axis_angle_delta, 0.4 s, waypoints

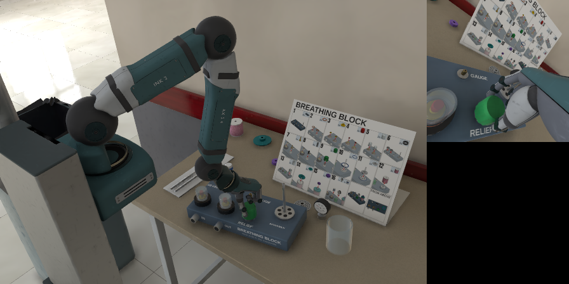R 397 -154 97, 0 0 -100, 89 -45 0, 16, tips -3 24 125, 33 66 126, 6 44 69. Base. Camera -354 -816 996, 58 61 -54, 66 -74 -12

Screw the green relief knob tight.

position: 0.0 0.0 0.0; rotation: 0.02 0.87 0.50 0.1; gripper: 0.7; thumb: 1.6 0.4 -0.1; index: -1.3 -0.4 -0.2; middle: 0.0 0.0 -0.1
